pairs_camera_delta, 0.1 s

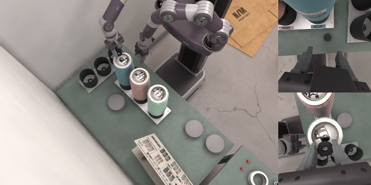R -116 -229 1324, 21 51 84, -74 64 -21, 39. L 2 -243 1586, -17 47 87, -51 -80 32, 60. Base. Camera 1574, -4 -35 -94

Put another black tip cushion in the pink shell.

R: position x=+8 y=+8 z=+0 rotation rx=-0.1 ry=+0.0 rz=+0.0 grip=-10 | L: position x=-9 y=+11 z=+37 rotation rx=+0.2 ry=-0.7 rz=-0.8 | base forward=+0 left=+0 turn_left=+0.0
